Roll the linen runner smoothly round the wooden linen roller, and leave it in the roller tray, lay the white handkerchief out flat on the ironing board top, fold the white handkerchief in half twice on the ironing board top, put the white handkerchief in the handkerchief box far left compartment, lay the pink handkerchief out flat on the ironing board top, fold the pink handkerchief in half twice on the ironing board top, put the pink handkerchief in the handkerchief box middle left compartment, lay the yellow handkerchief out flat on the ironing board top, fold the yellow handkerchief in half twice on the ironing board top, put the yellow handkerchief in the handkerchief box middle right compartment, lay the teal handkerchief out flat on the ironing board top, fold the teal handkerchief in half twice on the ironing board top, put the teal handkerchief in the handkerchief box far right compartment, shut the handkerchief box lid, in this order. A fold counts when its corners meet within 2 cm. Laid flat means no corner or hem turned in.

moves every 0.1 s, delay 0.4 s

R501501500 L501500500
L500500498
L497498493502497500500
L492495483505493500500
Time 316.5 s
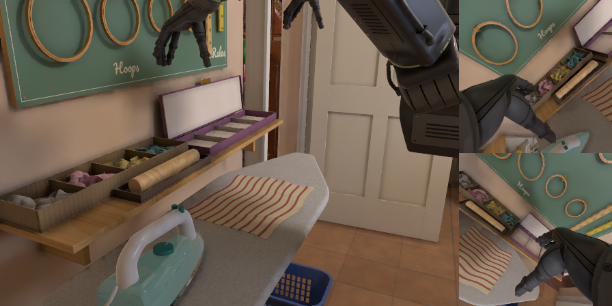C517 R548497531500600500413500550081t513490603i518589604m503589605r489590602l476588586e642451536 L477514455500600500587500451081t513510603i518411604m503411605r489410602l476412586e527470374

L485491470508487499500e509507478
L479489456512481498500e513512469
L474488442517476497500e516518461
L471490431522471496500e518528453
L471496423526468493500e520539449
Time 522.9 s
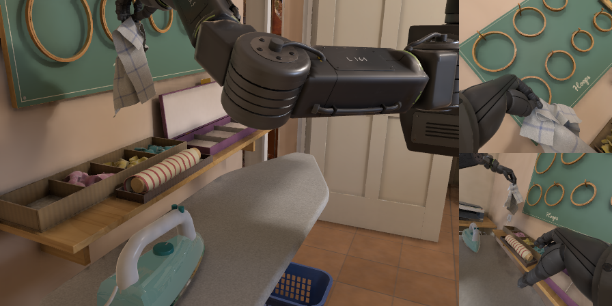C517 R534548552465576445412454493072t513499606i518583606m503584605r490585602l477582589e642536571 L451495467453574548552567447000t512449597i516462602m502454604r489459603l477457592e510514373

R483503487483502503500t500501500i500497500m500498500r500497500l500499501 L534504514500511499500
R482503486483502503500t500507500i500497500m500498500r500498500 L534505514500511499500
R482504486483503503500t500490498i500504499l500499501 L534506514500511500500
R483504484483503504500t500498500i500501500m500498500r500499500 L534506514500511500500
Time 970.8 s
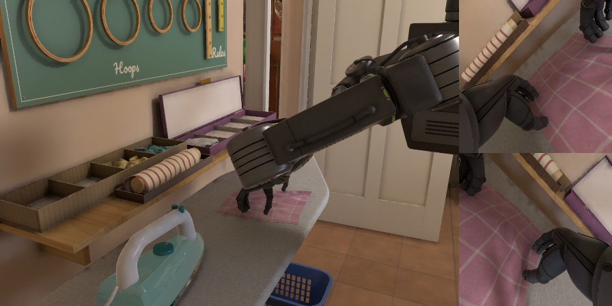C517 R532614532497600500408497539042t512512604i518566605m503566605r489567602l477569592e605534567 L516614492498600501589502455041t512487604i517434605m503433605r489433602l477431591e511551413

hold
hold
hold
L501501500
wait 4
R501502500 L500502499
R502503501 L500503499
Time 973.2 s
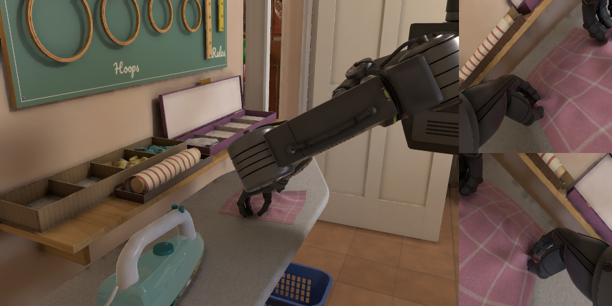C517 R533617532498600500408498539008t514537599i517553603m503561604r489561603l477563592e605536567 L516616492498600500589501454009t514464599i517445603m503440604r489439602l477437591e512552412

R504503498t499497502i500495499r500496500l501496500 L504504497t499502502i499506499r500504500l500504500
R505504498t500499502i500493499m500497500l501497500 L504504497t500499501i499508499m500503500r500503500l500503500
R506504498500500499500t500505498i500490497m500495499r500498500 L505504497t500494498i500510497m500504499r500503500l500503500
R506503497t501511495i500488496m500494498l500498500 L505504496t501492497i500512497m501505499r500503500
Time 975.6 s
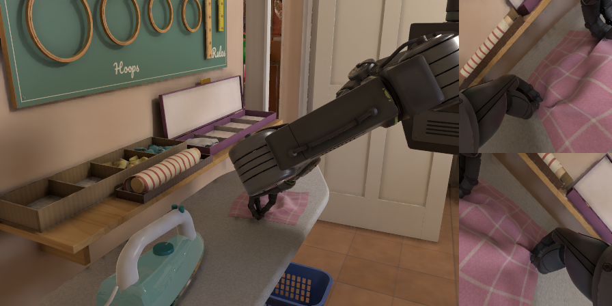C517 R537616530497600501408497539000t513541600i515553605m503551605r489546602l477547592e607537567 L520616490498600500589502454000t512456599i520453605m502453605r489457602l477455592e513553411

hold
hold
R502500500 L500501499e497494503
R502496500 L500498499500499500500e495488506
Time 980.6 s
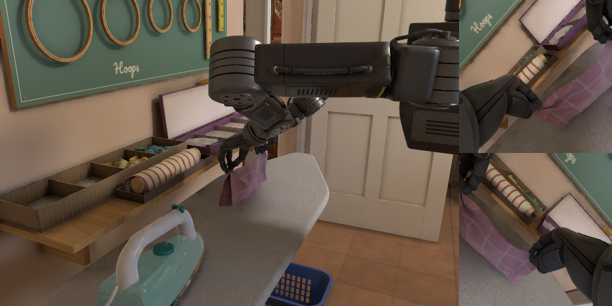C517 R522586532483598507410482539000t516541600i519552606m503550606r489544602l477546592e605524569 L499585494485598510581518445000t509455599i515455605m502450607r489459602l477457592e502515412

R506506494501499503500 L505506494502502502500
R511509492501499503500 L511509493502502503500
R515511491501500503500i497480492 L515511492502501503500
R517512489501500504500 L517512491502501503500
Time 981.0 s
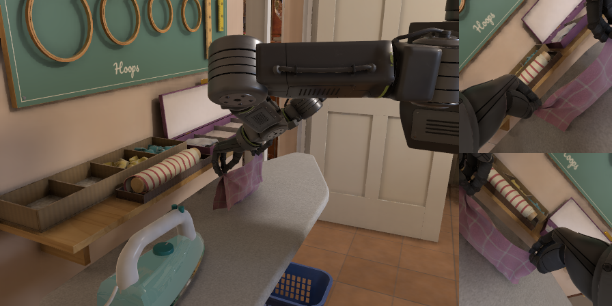C517 R519586529481598508409480537000t516541600i519552606m503550606r489544602l477546592e601524568 L496586491483598512580520443000t509455599i515455605m502450607r489459602l477457592e502515408

R517511489501500504500 L517511490502501503500
R518510488502500504500t503519489l500499500 L518510489503501503500
R519510489502500504500 L518509489503501503500e501511496
R520510489502500504500 L518509489503501503500e501510497
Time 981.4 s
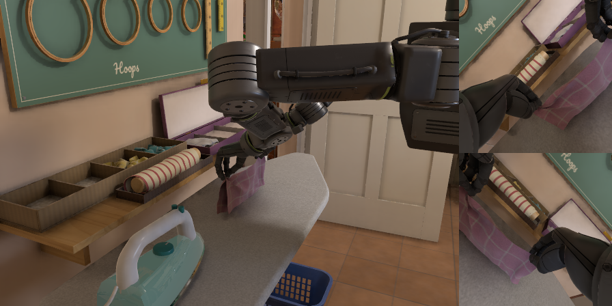C517 R522589527478597509410477536000t514541600i515552606m503550606r489544602l477546592e602526568 L499589489481597514578524442000t509455599i515455605m502450607r489459602l477457592e502517406

R519511490501500504500 L519510489503501503500e501511498
R518511491501500504500t501517490r500499500 L518512490502502503500
R517512491501500503500 L518513490502502503500
R516513491501500503500e502511498 L516513491502502503500
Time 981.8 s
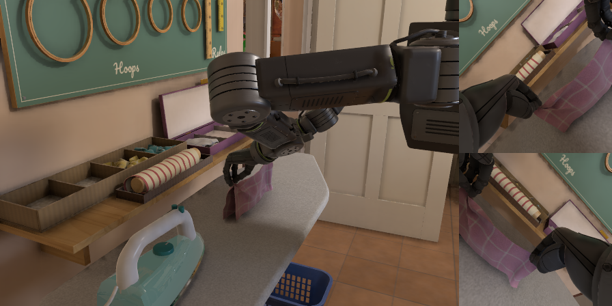C517 R527591524474596510411472536000t515542600i513551605m503548605r489544602l477545592e603530567 L504591486478596517577528442000t509455599i515455605m502450607r489459602l477457592e503521404

R516515491501500503500 L516514490502502503500e503519495
R515515491501500503500 L516515491502502503500e505525491
R515515491502500503500 L516515491e507530488
R515515491502500503500 L516515492502501502500e509532486
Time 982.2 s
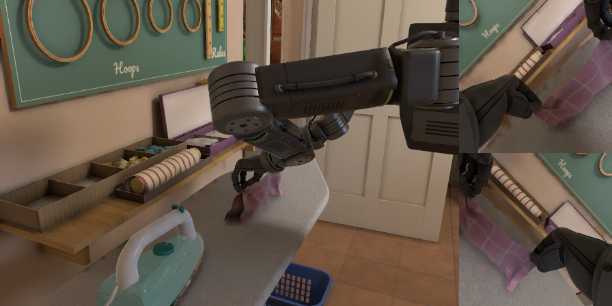C517 R532595521470595511412468535000t516543600i513551605m503547604r489543602l477545592e606534567 L509595484475595519575532442000t509455599i515455605m502450607r489459602l477457592e503525404

R514516492502500503500m500495498e508520495 L515516491502501503500e510532484
R514517492501500503500i504480492e513524495 L515518492503501503500e512533485
R514519492501500503500e517528494 L515520492503501503500e513533486
R515520491501500503500t500517490l500499500e516528493 L515521492e515533485
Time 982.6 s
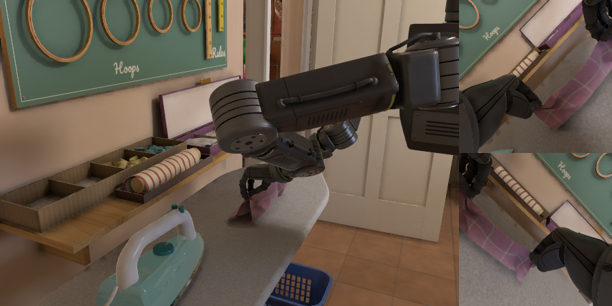C517 R536599519467594513413465535000t517544599i513551605m503544603r489543602l477545592e606538567 L513599481473594521573535441000t509455599i515455605m502450607r489459602l477457592e504531402

R514520491501500503500e516527492 L513520492502500503500e516531485
R513519491501500503500r500499500e516525491 L512519492502500503500e517530485
R513518492501500503500e515523491 L511518492503500503500e517527485
R512517493e514520492 L510517492e515523487
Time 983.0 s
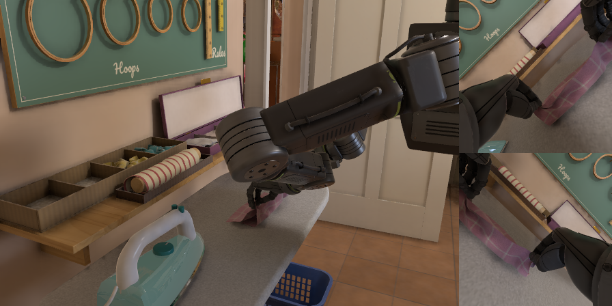C517 R540604516464592514414462534000t517544600i513551605m503541602r489543602l477545592e609545565 L518604479470592524571538441000t509455599i515455605m502450607r489459602l477457592e507541397

R511515494e513517493 L509515493e513519489
R509514495e512514494 L509514494e511515491
R508512496e511512495 L508512495e510513492
R506509497 L506508496
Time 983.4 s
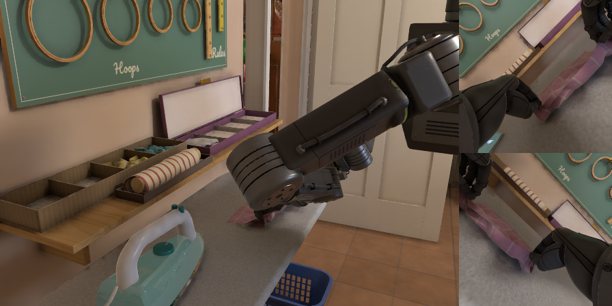C517 R544609514462591515415459534000t517544600i513551606m503541602r489542602l477544592e614552563 L521610477468591526570541442000t509455599i515455605m502450607r489459602l477457592e512551393

hold
hold
hold
hold
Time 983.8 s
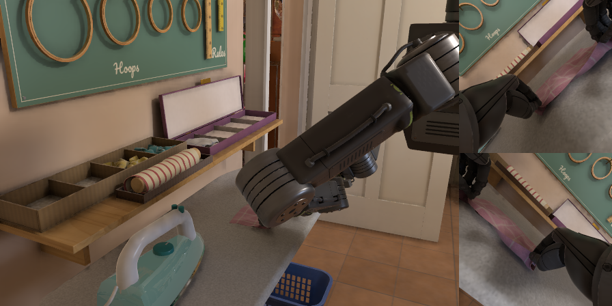C517 R547614513461591515416458534000t517544600i513551606m503541602r489542602l477544592e618557561 L523613475468591527570542442000t509455599i515455605m502450607r489459602l477457592e516556390

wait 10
R503500499 L502501499t507484490
R505500499t498508496i504484494m500502501r500502501l500502500e508503499 L504501498t506492496i501511495m502509496r500498500l500498500e505505495
R506500499t496492502i504494498m500508502r500508501l500506500e511505498 L505500497t504509503i502499499m501501498r500492500l499493500e507506493
R506499499t495485504i503497499m500509503r500508500l500506500e512506498 L505500496t503514505i502497500l500493500e508507491
R505499499t493478505i502504500m500512503r500508499l499510500e511505498 L504499496t504522505i502490500m500495498r500490500l500490500e507506492
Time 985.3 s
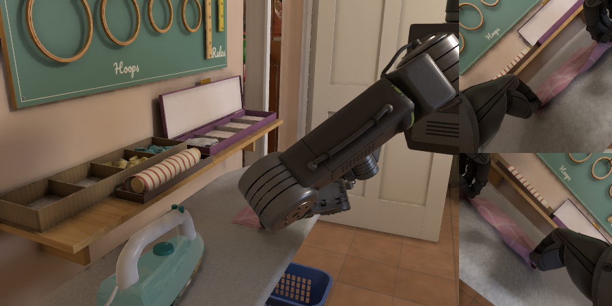C517 R547614512461591515416458534000t517544600i513551606m503541602r489542602l477544592e619558560 L524614474468591527570542442000t509455599i515455605m502450607r489459602l477457592e517557389

R504498499t495484503i501502500m500505502r500504500l500505500e510505498 L503499497t502516504i501494501m500498500r500496500l500495500e507506492
Rt498489501i501508500m500507500r500508500l500508500e510505497 L503499498t501511501i500492500m500494500r500493500l500492500e507506493
R502498498t500494500i500506500m500506500r500508500l501507500 L503499499t500507500i500493500m500494500r500493500l500492500e507506493
R502498498t501497500r500506500e508505497 L503498498i500494500r500493500e507505493
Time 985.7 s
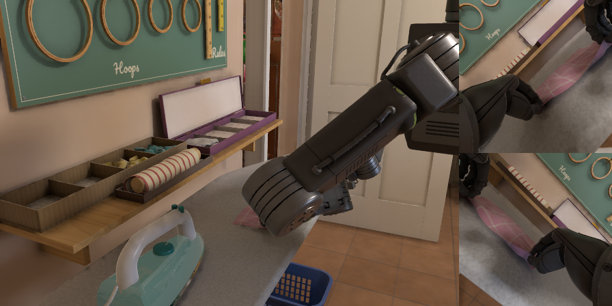C517 R549614512461591515416458534002t515534603i517549605m503548604r489549602l477549592e621559560 L525614474468591527570542442000t512464603i517453604m503451605r489452602l476451592e518558387

R502498498e508505497 Lt499502500e507505493
R502498499e509505497 L502498498
R502497500e509504497 L501497499499500500500e506504494
R500495501499500498500e507502499 L500496499497500498500e504502495
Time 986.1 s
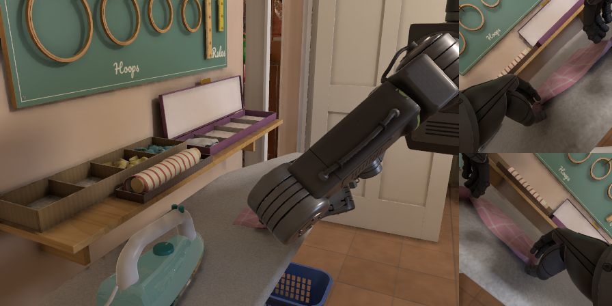C517 R549613512461591515416458534024t512520605i518557605m503557605r489558602l477559592e624561559 L526613473468591527570542442023t513479605i518443605m503443605r489443602l476441592e520560385

R498493502498500494500e503499501 L498494500495500495500e501499496
R495490504497500491500 L495491501494500493500
R492487505496500490500 L493486503493500491500
R489484507496500490500 L490482505493500491500
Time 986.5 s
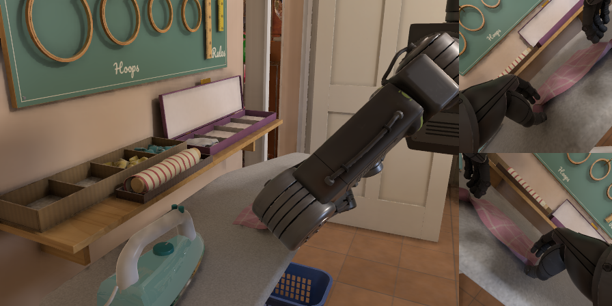C517 R550612511461591515416458534026t513519605i518558605m503558605r489559602l477561592e627562558 L526612473468591527570542442026t512480605i518441605m503441605r489441602l476439592e522561383

R488482508496500490500 L489480505493500491500
R491486506497500493500 L492485504
L495491502497500496500
hold
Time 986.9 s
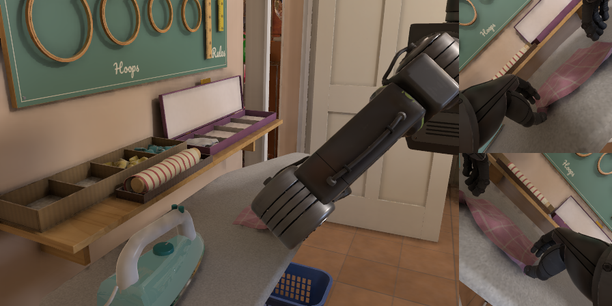C517 R548609513469594512412467535027t513519605i518558605m503558605r489559602l477561592e627561559 L525609473475594521573533440026t512480605i518441605m503441605r489441602l476439592e522560382

hold
hold
hold
R492503505498502497500t500499500i500501500m500502500r500502500l500502500 L492502504498498498500t500501500i500499501m500499501r500499500l500499500
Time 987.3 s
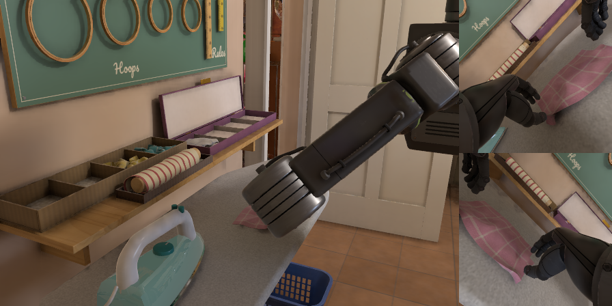C517 R546605514476597509410475536027t513520605i518558605m503558605r489559602l477561592e624558561 L522605474481597516575524438026t512480605i518441605m503441605r489441602l476439592e518557383

R483505510497504494500i500502500 L484504508496496496500t500503500i500498501m500497501r500498500l500498500
R476506514496505492500t500498500i500503500m500503500r500502500l500503500 L477506511495494494500i500498500l500497500
R474507514496506491500i500502500 L476508511495493493500m500499500l500498500
R477508513495506491500t500497500i500502500m500502500r500502500l500502500e479496498 L478508509494492492500t500502500i500498500m500498500r500498500l500498500
R480508511495506491500 L481508508495492492500
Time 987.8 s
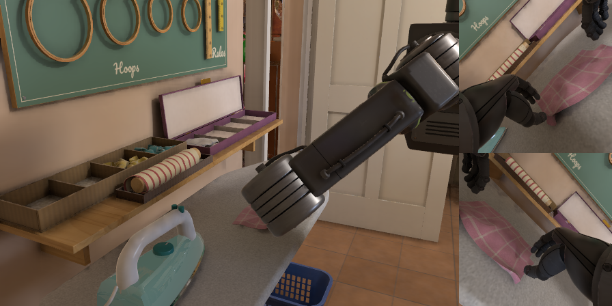C517 R545605515477597509410475536027t513519605i518559605m503559605r489559602l477561592e624558561 L522605474482597515575524438026t512480605i518441605m503441605r489441602l476439592e518556384

R483509510496505493500 L484508507495493493500
R485510508497505494500 L486510506496495495500e496498512
R488511507498504496500 L488511506497496496500e497499511
R489512506498504496500 L490513505498497497500e498500510
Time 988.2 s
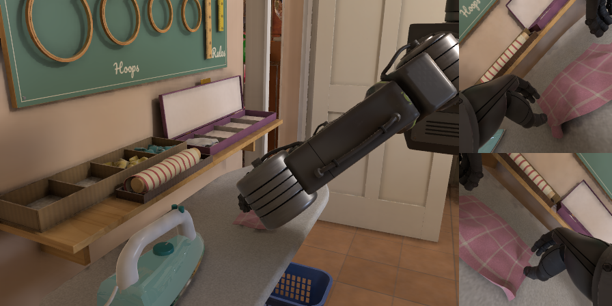C517 R538607519486599506411485543032t513518605i518561605m503562605r489561602l477564592e618557561 L515607478488599508580515442031t512483605i518439605m503439606r489438602l476436592e516556388

R492513504498503497500 L492514504498497497500
R494513503498503497500 L494514503498497497500
R496510501 L496510502
hold
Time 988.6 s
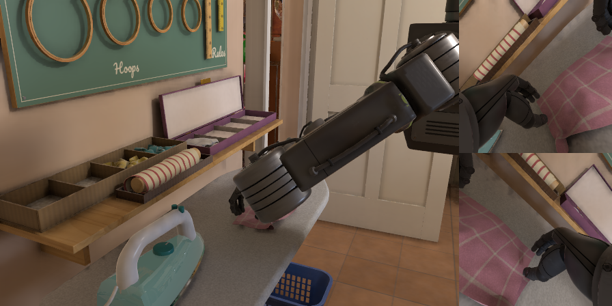C517 R533610522494600502412494548034t512516605i518562605m503562605r489563602l477564592e613557560 L510610480494600503585506447033t512484605i518438606m503437606r489437602l476436592e515555392

R500503499500501499500
hold
hold
hold
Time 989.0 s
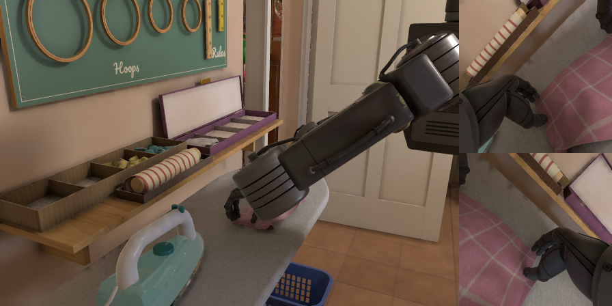C517 R531614523497600500414498551034t512516605i518562605m503562605r489563602l477564592e611558558 L508614481498600501586502450034t512484605i518438606m503437606r489437602l476436592e515556395

R501501500 L501501499
R503503499 L502503499
R504505498 L503505498
R504505498 L503506498
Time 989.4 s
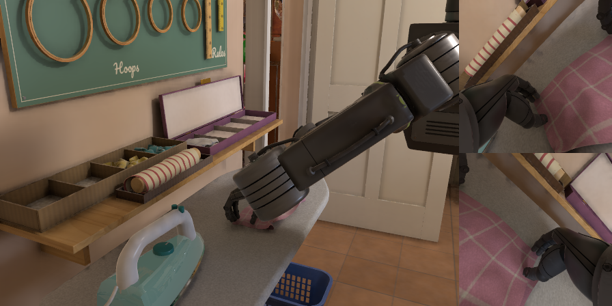C517 R531615523498600500414499551034t512516605i518562605m503562605r489563602l477564592e610558558 L508614481498600500587502450034t512484605i518438606m503437606r489437602l476436592e515556395

R503505498 L502505499
R502504499 L501504499
R501504499 L501504499
Lt501501500
Rt500502500i500498500m500498500r500498500l500499500 L501503500t501499500i500502500m500501500r500503500l501503500
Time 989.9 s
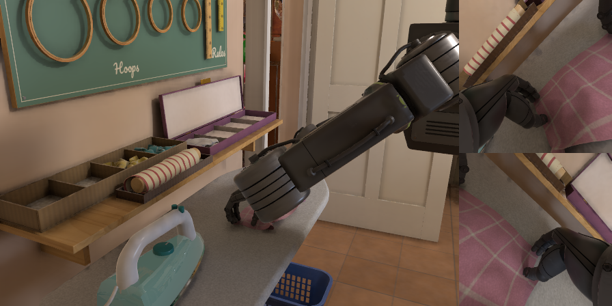C517 R531616523498600500414499551034t512516605i518562605m503562605r489563602l477564592e611559558 L508615481498600500587502450033t512484605i518438606m503437606r489437602l476436592e515557395

R500503501t501507499i500496499r500494500l500494500 L500503500t501493499i500505499m500503499r500507500l501507500
R499503501t501514497i500493499m500496499 L498502501500500500500t501487497i499508498m500505498
R497503502t502519495i500491498m500495498r500495500l500495500 L497502502t502481495i499509497m500506498
R496502502t502517496l500497500 L496502502t502484496i500507498r500502500l500502500
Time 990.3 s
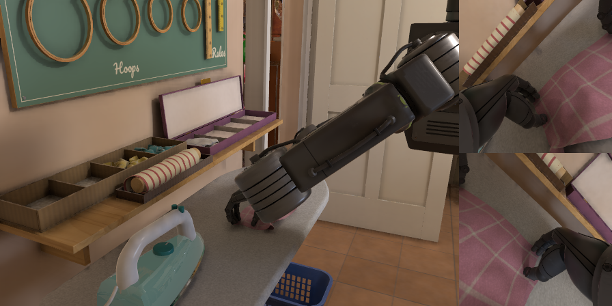C517 R532616522498600500414499551033t512517604i518562605m503562605r489563602l477564592e611559557 L508615480498600500587502450033t512483604i518438606m503437606r489437602l476436592e516557395

R496501502i500494498m500496499r500497500l500497500 L497501502i500505500m500503500r500502500l500502500
R498501501t500505499i500496499m500497500r500497500l500497500 L498501501t500496499i500504500m500503500r500503500l500503500
R498501501t500503499i500496499m500497500r500496500l500496500 L498502501t500497500i500504500m500503500r500504500l500504500
R498502502t500503499i500497500m500497500 L497503502t500497500m500504500r500504500l500504500
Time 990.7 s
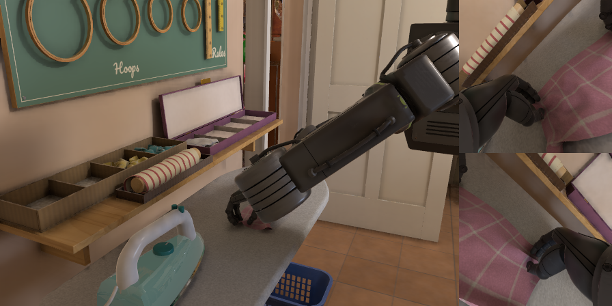C517 R531616523499600500414499551013t513531601i518554604m503557604r489556602l477558592e611559557 L508616481498600500587502450012t513469601i517447603m503443604r489444602l477442592e516557395

R497503502t500503499i500497500m500497500r500497500l500497500 L497503502t500496500i500503500r500504500l500503500
R497503502t500504499i499496500 L497503502t500495499i500504499m501503500r500503500l500503500
R497504502m500498500r500498500l500498500 L497503501m501503500r500503500l500503500
R497503502t500506498i500496499m500498500r500498500l500498500 L496503502t500494498i500505499m500503500r500503500l500503500
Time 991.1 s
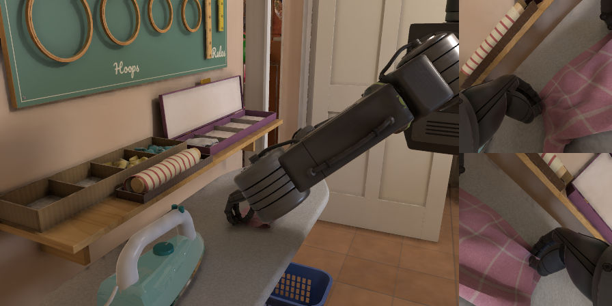C517 R530617523498600500414499551002t514537600i518550603m503554603r489553602l477554592e610559557 L507616481498600500587502450002t514463600i517451603m503446604r489448602l477446592e515557396

R497503503i500496499m500498500r500498500l500498500 L496503502t500493498
R497503503t501507498r500498500 Lm500503499l500502500
Ri500495499m500498500l500499500 L497503501t500492497i500506498r500502500
Rt501508498r500499500l500499500 Lm500503499l500502500
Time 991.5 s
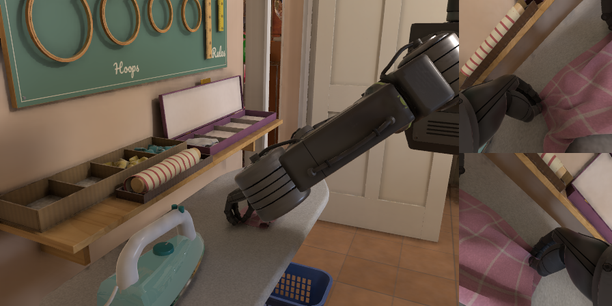C517 R529617524498600500414498551001t514536601i517548604m503551603r489550602l477552592e610559557 L506616482498600501587502450000t514463601i517452604m504450604r489451602l477450592e515557396

R499503501r500499500l500498500
Ri499494498m500498500r500498500
Rt500509497i499493498l500498500 Lt500491497i499507498m500503499
hold
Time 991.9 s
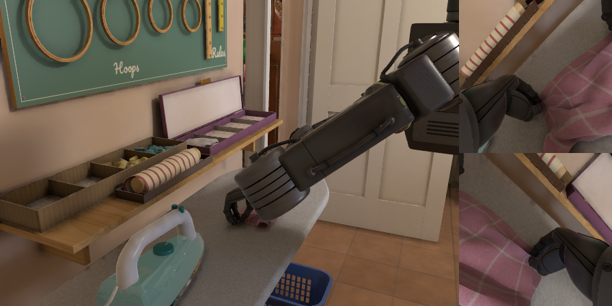C517 R528616524498600500414498551000t514536601i518548604m503549604r489548602l477550592e609559557 L505616483498600501587502450000t514463601i518453604m504451604r489454602l477452592e515557397

Rm500498499r500499500 Lr500501500
Rt501510496i500492497r500499500l500499500 Lm500504499l500501500
Lt500490496i500508497
Lr500501500
Ll500501500
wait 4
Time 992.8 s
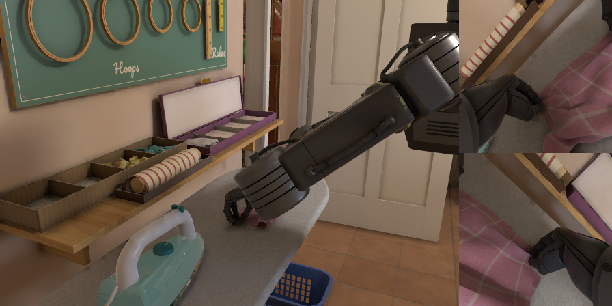C517 R528616524498600500414498551000t514537602i518549605m503548604r489545602l477547592e609559557 L505616483498600501587502450000t514463602i517453605m503451605r489456602l477455592e515557397

hold
hold
hold
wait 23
R500503501
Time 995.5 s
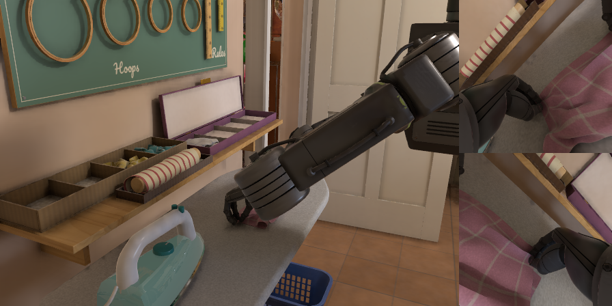C517 R528616524498600500414498551000t514537602i518549605m503548604r489545602l477547592e609559557 L505616483498600501587502450000t514463602i517453605m503451605r489456602l477455592e515557397

R500501501 L500501499
R500499501500499500500 L500499499
R500495501 L500496499
R500492501 L501492499m501504499
R500489501501499500500 L501489500500499500500
R500487500 L502487500
R500486500m501498499 L501486501500499499500t500489496i500509497m500504498r500501500
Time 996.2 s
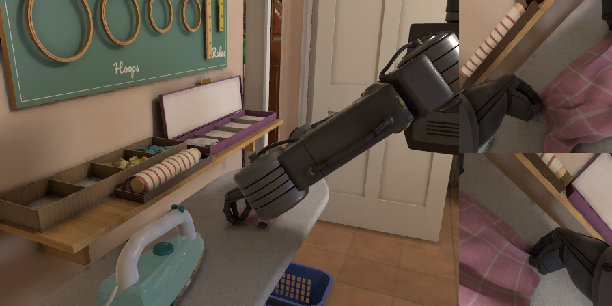C517 R528616524498600500414498551000t514537602i518549605m503548604r489545602l477547592e609559557 L505616483498600500587502450000t514463602i517452605m503451605r489456602l477455592e515557397

R500485500 L500484501500500499500
R499483501499500499500 L499482500l500501500
R499480502 L499479499500500499500t500489495i499510496m500505498
R499477502 L498478499r500501500e493487499
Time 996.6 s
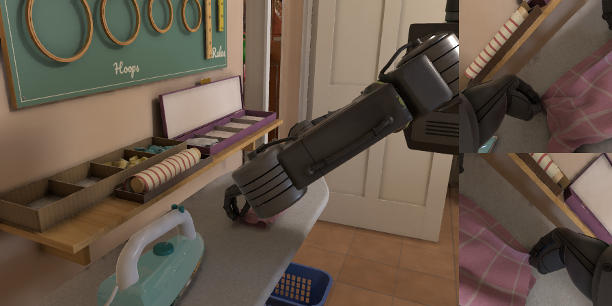C517 R528613525498600501413498550000t514538602i518549605m503548604r489545602l477547592e609557558 L505612483498600500587502451000t514463602i518452605m504452605r489456602l477455592e515556396

R499477502 L498477499499500499500e491483501
R499482501 L499483500e492485502
L500490500
hold
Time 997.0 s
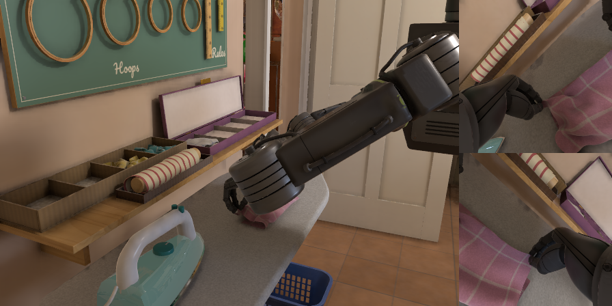C517 R527607525499600500413499550000t514538602i518549605m504548604r489545602l477547592e609555559 L504606483499600501587501451000t515463603i518452605m503452605r489457602l477456592e513554396

hold
hold
hold
hold
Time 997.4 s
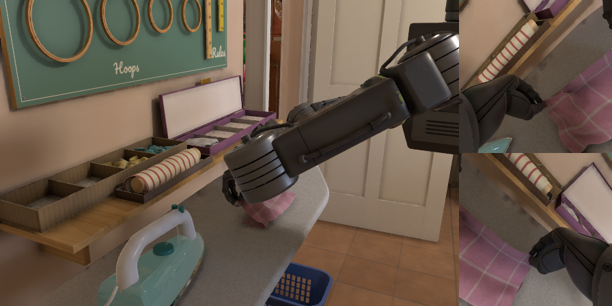C517 R527602526499600500413499550000t514538602i518549605m504548604r489545602l477547592e608553560 L504601483500600500587500451000t515463602i518452605m503452605r489458602l477456592e511550396

hold
hold
hold
hold
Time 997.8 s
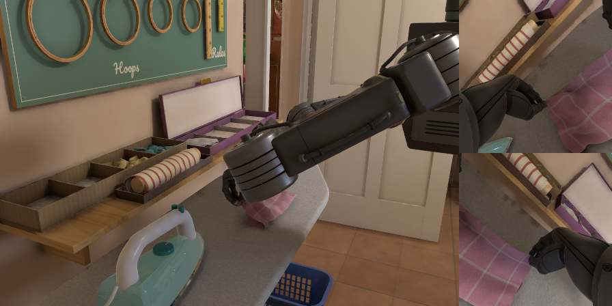C517 R527601526499600500413499550000t514538602i518549605m504548604r489545602l477547592e608553560 L504601483500600500587500451000t515463602i518452605m503452605r489458602l477456592e511549396

hold
hold
hold
hold
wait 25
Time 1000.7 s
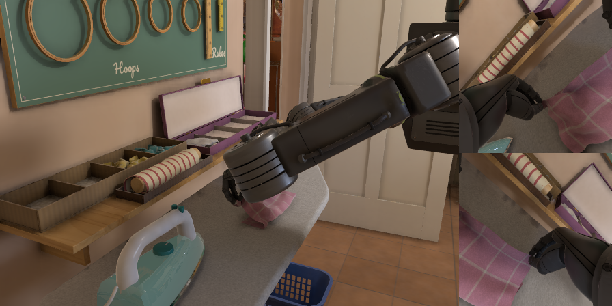C517 R527601526499600500413499550000t514538602i518549605m504548604r489545602l477547592e608553560 L504601483500600500587500451000t515463602i518452605m503452605r489458602l477456592e511549396

hold
R501499499 L501499499
R502493499500499501500e497490505 L500492499501501501500e496491499
R502485499501498502500e496482509 L499484499502501502500e492483499
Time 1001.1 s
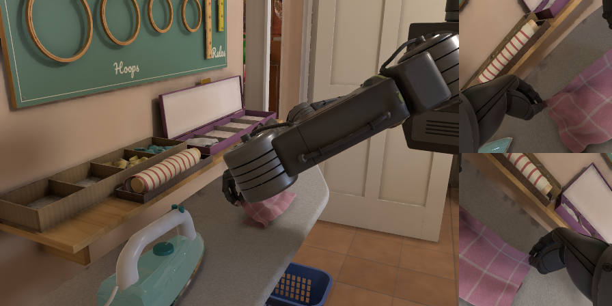C517 R527601526499600500413499550000t514538602i518549605m504548604r489545602l477547592e608553560 L504601483500600500587500451000t515463602i518452605m503452605r489458602l477456592e511549396

R501478499501498503500e494475511 L499478500502502503500e489475499
R500475499502498503500e493472511 L499474500502502503500e488472500
R499474500502498503500e493471510 L498474500502502503500e489470500
R499474500502498503500e493470510 L497474500502502503500e490469500
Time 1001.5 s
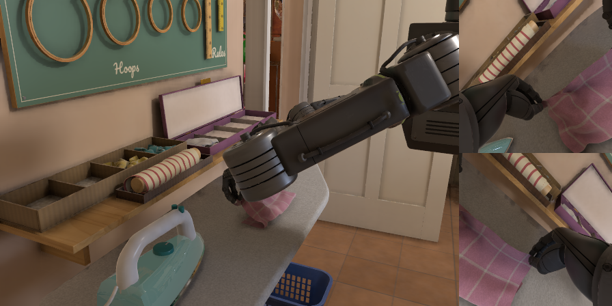C517 R527600526498600500413499549000t514538602i518549605m504548604r489545602l477547592e608551561 L504599483499600500587501450000t515463602i518452605m503452605r489458602l477456592e510547396

R499474500501498503500e494470509 L497474500502502503500e491469500
R499474501501498503500e494470508 L497474501502502503500e491469501
R499474501502498503500e495469508 L497474502502502503500e492469502
R498473501502498503500e495469507 L497474503502502503500e493468503
